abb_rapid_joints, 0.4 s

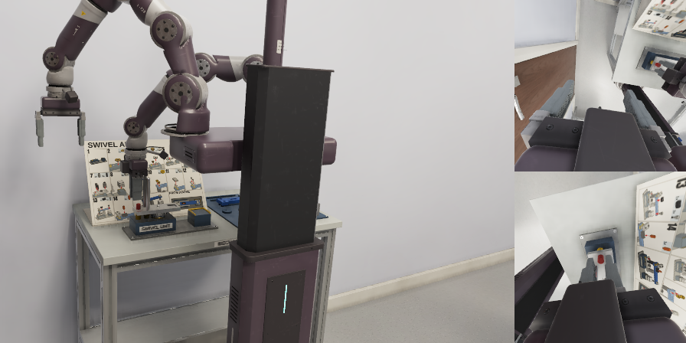R joints -62 64 15 62 0 39 -28, 300 255 126, 0 0 -100, 100 0 0, 21. L joints 54 15 20 108 -1 36 -53, 268 475 312, 0 1 -100, 0 -100 -1, 94. Torso joints 857. Base. Camera -1060 650 551, 83 -52 -23, -51 -86 7
T_ROB_R: MoveAbsJ [-61.6,64.2,14.9,61.9,-0.3,39.0,-27.9], vmax, fine, tool0;
T_ROB_R: g_MoveTo 20.7;
T_ROB_L: MoveAbsJ [53.6,15.4,20.3,108.3,-0.6,35.7,-53.2], vmax, fine, tool0;
T_ROB_L: g_MoveTo 94.0;
Set_torso [856.6];
Set_base [0.0,0.0,0.0];

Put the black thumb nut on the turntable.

T_ROB_R: MoveAbsJ [-60.8,51.8,15.6,70.5,-0.3,42.2,-28.5], vmax, fine, tool0;
T_ROB_L: MoveAbsJ [53.6,15.3,20.3,108.4,-0.6,35.7,-53.1], vmax, fine, tool0;
Set_base [0.1,0.1,0.0];
